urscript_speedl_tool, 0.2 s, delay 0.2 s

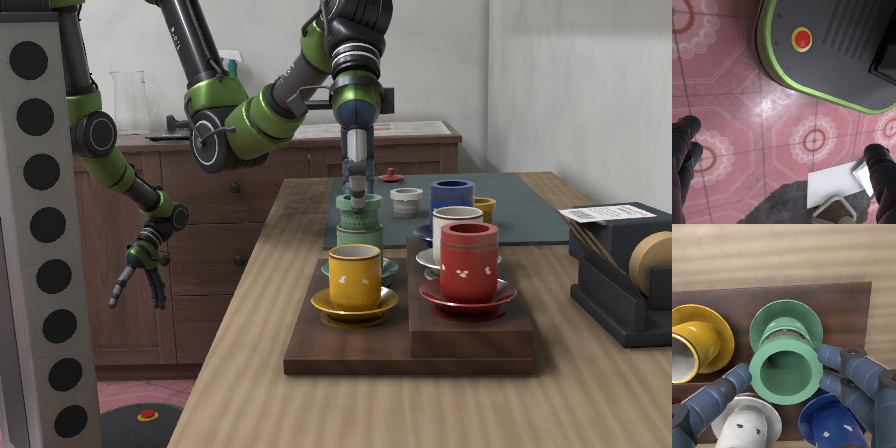R 22 198 977, 0 100 0, 3 0 100, 50, tips 0 -33 145, 12 33 146, -12 34 146. L -509 629 1858, -15 95 -26, -55 -30 -78, 126, tips 0 75 145, 12 -74 147, -12 -74 147. Base. Camera 1114, -1 23 97, 100 3 0

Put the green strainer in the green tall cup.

speedl(in_tool([0.004, -0.001, 0.021, 0.00, 0.00, 0.00]), a=5) # right
rq_move(185) # right
set_thumb([0.000, 0.000, 0.000]) # right
set_index([0.000, 0.000, 0.000]) # right
set_middle([0.000, 0.000, 0.000]) # right
speedl(in_tool([0.000, 0.000, 0.000, 0.00, 0.00, 0.00]), a=5) # left
rq_move(0) # left
set_thumb([0.000, 0.000, 0.000]) # left
set_index([0.000, 0.000, 0.000]) # left
set_middle([0.000, 0.000, 0.000]) # left
set_base([0.000, 0.000, 0.00])
